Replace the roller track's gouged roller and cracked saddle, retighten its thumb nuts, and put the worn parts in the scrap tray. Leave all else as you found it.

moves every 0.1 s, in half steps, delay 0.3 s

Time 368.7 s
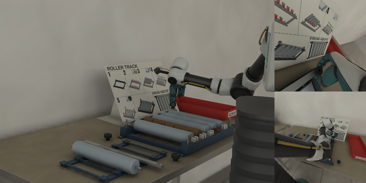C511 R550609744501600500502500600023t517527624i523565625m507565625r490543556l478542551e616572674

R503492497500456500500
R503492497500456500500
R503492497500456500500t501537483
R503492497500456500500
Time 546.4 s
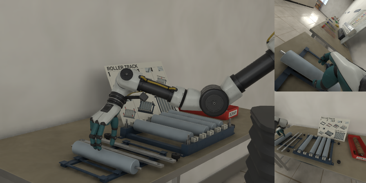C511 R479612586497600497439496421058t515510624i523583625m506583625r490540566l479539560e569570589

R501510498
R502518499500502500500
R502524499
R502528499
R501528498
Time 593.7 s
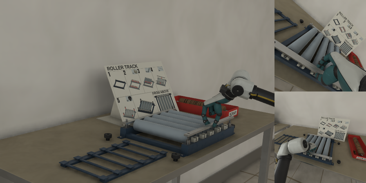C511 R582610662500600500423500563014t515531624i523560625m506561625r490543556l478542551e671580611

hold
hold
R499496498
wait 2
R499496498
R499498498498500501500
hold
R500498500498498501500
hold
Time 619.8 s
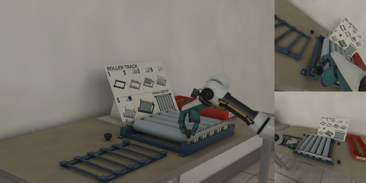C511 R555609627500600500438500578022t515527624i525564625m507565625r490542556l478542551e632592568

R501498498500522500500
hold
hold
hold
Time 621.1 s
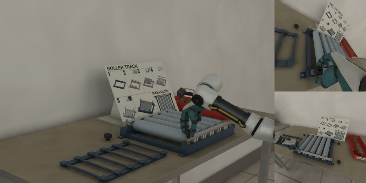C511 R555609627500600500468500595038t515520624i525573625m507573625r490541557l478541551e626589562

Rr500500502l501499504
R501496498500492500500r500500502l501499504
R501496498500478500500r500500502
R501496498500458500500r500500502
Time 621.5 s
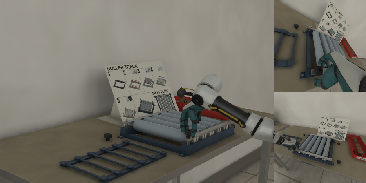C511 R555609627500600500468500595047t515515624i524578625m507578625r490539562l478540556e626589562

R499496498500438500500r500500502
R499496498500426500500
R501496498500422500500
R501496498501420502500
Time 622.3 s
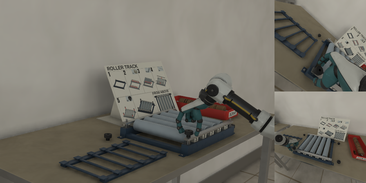C511 R555609627500600500414500552047t515516624i524578625m507578625r490540566l479539559e635592573

R501496498500420500500
R499496498498420501500
R499496498498420501500
R499496498498418501500
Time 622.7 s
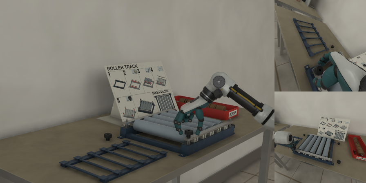C511 R555609627500600500400500501047t515516624i524578625m507578625r490540566l479539559e641590588

R501496498498420501500
R501496498498420501500
R501496498500420500500
R499494498500428500500
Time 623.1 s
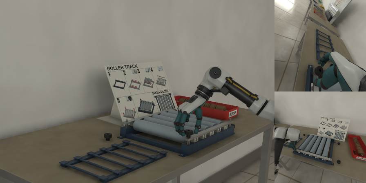C511 R555609627500600500413500450047t515516624i524578625m507578625r490540566l479539559e639585600

R499496498500440500500
R499496498500462500500
R501496498500482500500
hold
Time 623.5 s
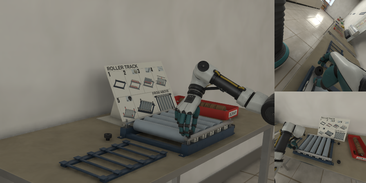C511 R555609627500600500448500415047t515516624i524578625m507578625r490540566l479539559e629578604

R503496497
R501496498500500500500
Rt500505500i500495500m500495500
hold
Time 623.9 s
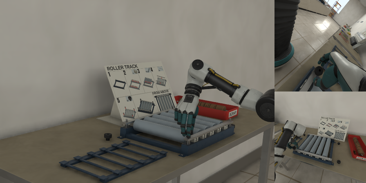C511 R555609627500600500459500409047t515516624i524578625m507578625r490540566l479539559e624575605

Rt500505500i500495500m500495500
Rt500504500i500495500m500495500
Rt500504500i500495500m500495500
Rt500504500i500495500m500495500
Rt500504500i500495500m500495500
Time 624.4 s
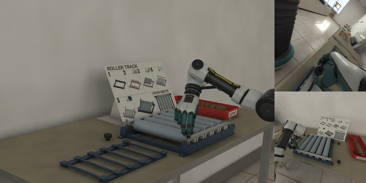C511 R555609627500600500459500409037t515520624i524573625m507573625r490540566l479539559e624575605

Rt500504500i500495500m500495500
Rt499500500i500499500m500499500
Rt501515496i499493498m499493497r500501499l500500499
Rt503531489i498486495m499485493r500500497l500500497
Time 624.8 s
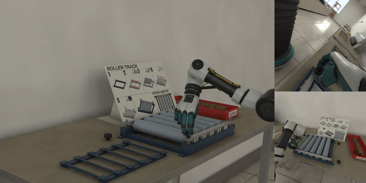C511 R555609627500600500459500409028t515524624i524567626m507568626r490540566l479539559e624575605

Rt505541482i497480492m499480490l501500497
Rt504539483r500500497
Rt504539482i497479492m499479491r500500497l501501497
hold
Rr500500497l500500498
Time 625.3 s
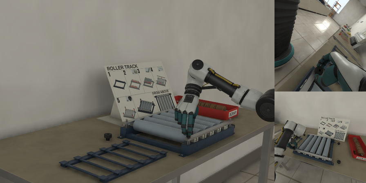C511 R555609627500600500459500409023t516527624i524565625m506566625r490540563l479539557e624575605

R503496497r500501497l500500498
hold
hold
R503496497500512500500r500501498l500501499
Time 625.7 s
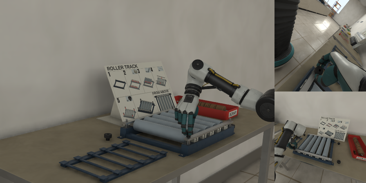C511 R555609627500600500459500409022t515527624i525564625m506565625r490540560l479539554e624575605

R503496497500526500500
R501496498500544500500
R501496498502556499500t507539482m499479490r499501499l500501499
R501496498502564499500
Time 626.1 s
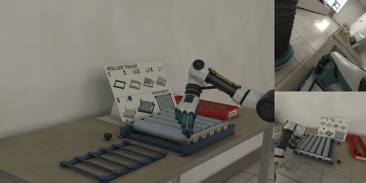C511 R555609627500600500455500411022t514528624i525564625m506566625r490541557l479540552e625575605

R501498498500566500500
R501498498500566500500
R501498498500566500500
R501498498502566499500
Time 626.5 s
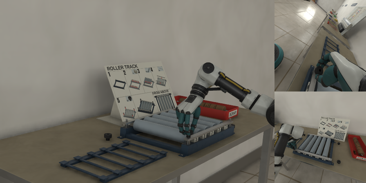C511 R555609627500600500426500433022t513528624i525564625m506566626r490542556l478541551e633580604

R502498499502566499500
R501498498502566499500t508539482r500501499
R502498499500566500500
R501498498500566500500
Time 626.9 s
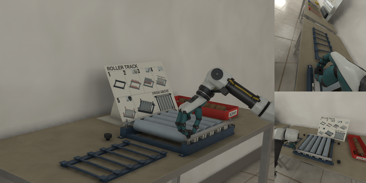C511 R555609627500600500405500470022t514528624i525564625m506566625r490542556l478541551e641586599

R501498498502566499500
R501498498502566499500
R501498498502566499500
R501498498500566500500
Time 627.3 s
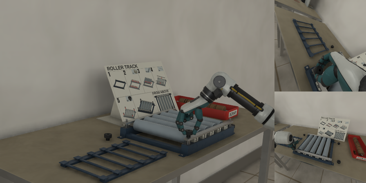C511 R555609627500600499401500513022t515528624i525564625m506565625r490543556l478542551e642590589

R501498498501564498500
R501496498501564498500
R501496498501566498500t507539481i495479491
R503498497500566500500
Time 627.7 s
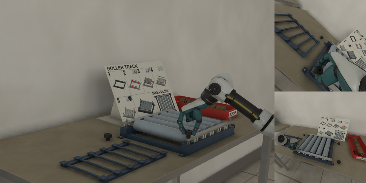C511 R555609627499600499416500554022t515528624i525564625m506565625r490543556l478542551e637592576

R503498497500564500500
R501498498502554499500
R501498498501540498500
R501498498502522499500t504538482i497477491
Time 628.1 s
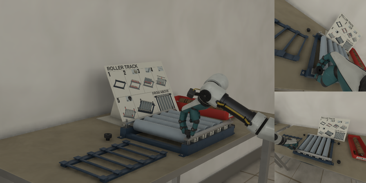C511 R555609627500600499446500584022t517528624i524565625m506565625r490543556l478542551e630591566

R501498498500510500500
R501498498500502500500
hold
hold
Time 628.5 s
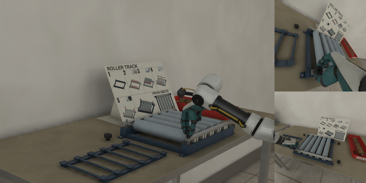C511 R555609627500600500468499595022t518528624i524565625m506565625r490543556l478542551e626589562

Rt501521493i498488496m500490496
Rt499500500i500499500m500499500
Rt500498500i500502500m500502500
Rt500496500i500504500m500504500
Rt500491500i499510500m500510500r500499502l500499502
Rt498488500i499513500m500514500r500498506l501497503
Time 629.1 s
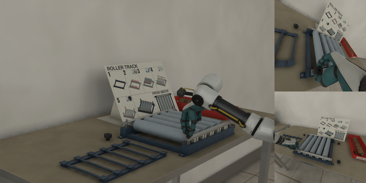C511 R555609627500600500468500595025t518526624i525566625m506566625r490543556l478542551e626589562

Rt498492500i499508500m500509500r500499504l500498505
Rt498497500i500502500m500503500r500499503l500499503
Rt499501500i500499500r500499505l500500502
Rt499501500l501500502
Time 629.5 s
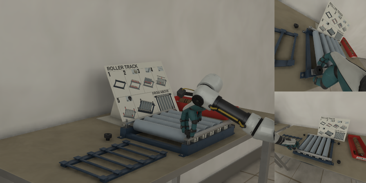C511 R556609627500600500468500595046t517516624i524578625m506578625r490541559l479539553e626589562

R499496498500492500500r500500504
R499496498500478500500l500500502
R501496498500458500500m501499500l500500502
R501496498500438500500
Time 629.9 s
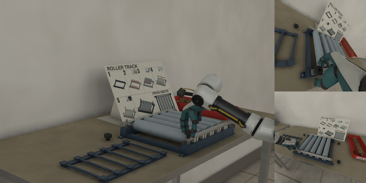C511 R556609627500600500468500595047t515516624i524578625m506578625r490540565l479539557e626589562

R502496499500424500500
R502496499500420500500
R501494498501420502500
R499494498501420502500
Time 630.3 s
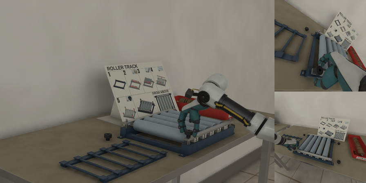C511 R555609627500600500441500581047t515516624i524578625m507578625r490540566l479539559e630591565

R501496498498420501500
R501498498498420501500
R499496498498420501500
R499496498498420501500
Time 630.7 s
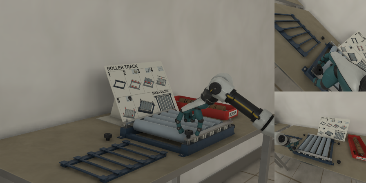C511 R556609627500600501408500539047t515516624i524578625m507578625r490540566l479539559e638592576

R499494498498420501500
R501496498498420501500
R499496498498420501500
R499496498500420500500
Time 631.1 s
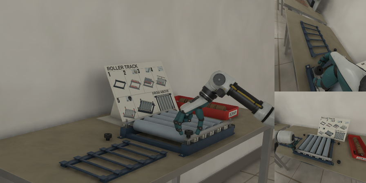C511 R556609627501600500401501488047t515516624i524578625m507578625r490540566l479539559e642589592

R499496498500418500500
R499496498500418500500
R499496498498428501500
R501496498498442501500
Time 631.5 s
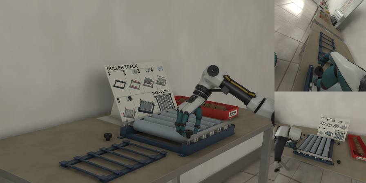C511 R555609627500600500420501439047t515516624i524578625m507577625r490540566l479539559e637583602

R501496498500462500500
R501496496500482500500
hold
hold
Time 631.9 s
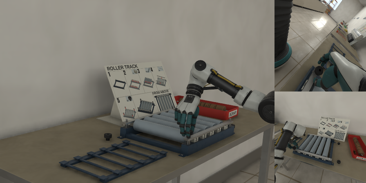C511 R555609627500600500455500411047t515516624i524578625m507577625r490540566l479539559e626576605

hold
Rt500505500i500495500m500495500
R501496498
Ri500495500m500495500
Rt500504500i500495500m500495500
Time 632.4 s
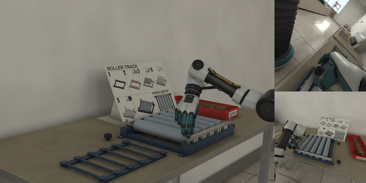C511 R555609627500600500459500409047t515516624i524578625m507577625r490540566l479539559e624575605

Ri500495500m500495500
Rt500504500i500495500m500495500
Rt500504500i500495500m500495500
Rt500504500i500495500m500494500
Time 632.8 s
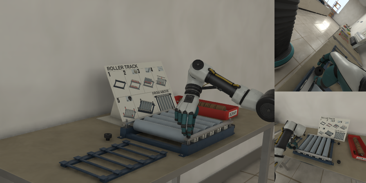C511 R555609627500600500459500409034t515521624i524571625m507570625r490540566l479539559e624575605

Rt500504500i500495500m500500499
Rt500506499i499496499m499496498
Rt502522493i498490496m499488495r500500498l500500498
Rt503530489i498486495m499484494r500500497l501500497
Ri498486495
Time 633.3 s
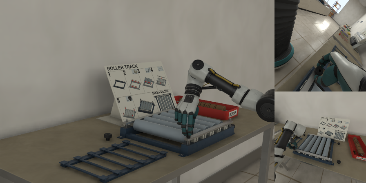C511 R555609627500600500459500409026t515524625i524565626m507567626r490540566l479539559e624575605

Ri498485495m499484494r500500497l501501497
Rr500500497
Rl500500498
Rr500500497l500500498
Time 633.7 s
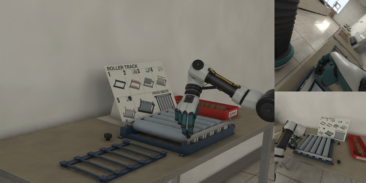C511 R555609627500600500459500409023t515527624i524564625m506566625r490540563l479539556e624575605

hold
R501496498500506500500
R501496498500518500500r500501498l500501498
R501496498502534499500
R501498498502550499500
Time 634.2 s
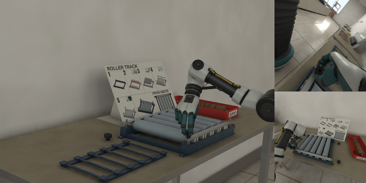C511 R555609627500600500458500409022t515527624i525564625m505565625r490540559l479540553e624575605

R501498498500560500500t502528490r500501499l500501499
R502498499500566500500
R502498499500566500500t503532487i496483494m500483492r499501499
R501498498502566499500t504535485i496481493m500481491r499501499
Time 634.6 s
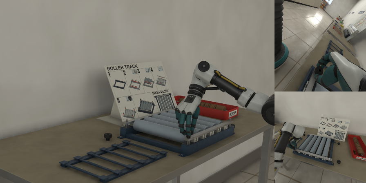C511 R555609627500600500438500422022t515527624i525564625m505565625r490541557l479541551e629578604

R499498498502566499500t505539482i496479492m500479490
R500498500500566500500
R502496499500566500500t503532487i497482494m501483493r500501499
R502498499502566499500t501527490i498485495m501486494
